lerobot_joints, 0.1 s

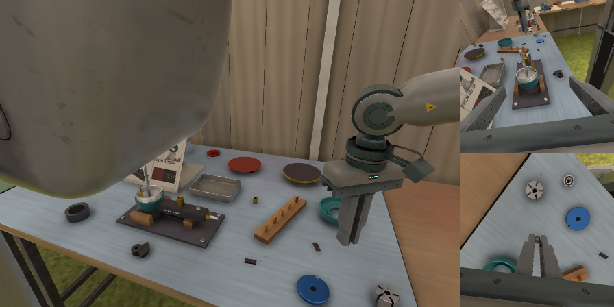R joints 70 62 -115 140 -131 72 -128, 326 -295 71, 0 0 -100, -56 83 0, 11. L joints 56 87 -114 114 164 -43 42, 272 306 130, 0 -91 -41, -100 0 0, 128. Torso joints 871. Base. Camera -105 -228 431, 83 36 -42, 38 -92 -2
{"right_j1.pos": 69.9, "right_j2.pos": 62.3, "right_j3.pos": -114.9, "right_j4.pos": 139.5, "right_j5.pos": -130.6, "right_j6.pos": 71.7, "right_j7.pos": -127.9, "right_grip.pos": 9, "left_j1.pos": 55.7, "left_j2.pos": 86.8, "left_j3.pos": -114.0, "left_j4.pos": 114.0, "left_j5.pos": 163.8, "left_j6.pos": -43.5, "left_j7.pos": 41.6, "left_grip.pos": 100, "t1.pos": 871.3, "forward.pos": 0.0, "left.pos": 0.0, "turn_left.pos": 0.0}

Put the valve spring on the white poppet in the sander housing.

{"right_j1.pos": 72.9, "right_j2.pos": 52.7, "right_j3.pos": -113.4, "right_j4.pos": 140.6, "right_j5.pos": -126.4, "right_j6.pos": 76.1, "right_j7.pos": -127.7, "right_grip.pos": 7, "left_j1.pos": 55.7, "left_j2.pos": 86.7, "left_j3.pos": -114.0, "left_j4.pos": 113.9, "left_j5.pos": 163.9, "left_j6.pos": -43.5, "left_j7.pos": 41.5, "left_grip.pos": 100, "t1.pos": 871.6, "forward.pos": 0.1, "left.pos": 0.2, "turn_left.pos": 0.0}
